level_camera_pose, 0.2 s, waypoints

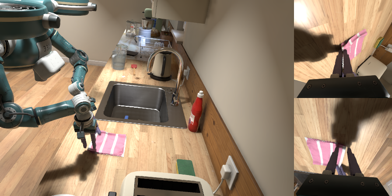R -173 631 761, 8 97 21, -100 8 2, 28. L -163 643 875, 53 74 -41, 81 -59 -2, 3. Camera 1576, 5 45 89, 99 -11 0
R457658440508597521400508502028 L459661469553574459581441498003

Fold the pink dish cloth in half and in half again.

R457658441504598521400504502031 L459661469553574458581441498000
